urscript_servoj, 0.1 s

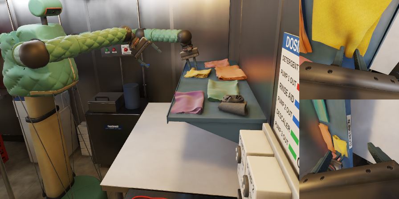R joints 99 46 -91 116 -120 66 -30, 831 -107 1389, 67 22 -71, -68 -21 -71, 99. L joints 91 27 -89 71 80 -81 -43, 1023 140 1273, 25 1 -97, -97 -5 -25, 27. Torso joints 910. Base. Camera 1226 -1418 1646, -30 89 -34, 95 29 -8
servoj([1.7211, 0.8042, -1.5850, 2.0206, -2.1004, 1.1469, -0.5254]) # right
rq_move(25) # right
servoj([1.5951, 0.4728, -1.5619, 1.2344, 1.3927, -1.4177, -0.7494]) # left
rq_move(192) # left
set_torso([0.910])
set_base([0.000, 0.000, 0.0000])

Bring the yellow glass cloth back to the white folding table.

servoj([1.5949, 0.5078, -1.5692, 1.3168, 1.3018, -1.3440, -0.6835]) # left
rq_move(180) # left
set_base([0.000, 0.000, 0.0003])
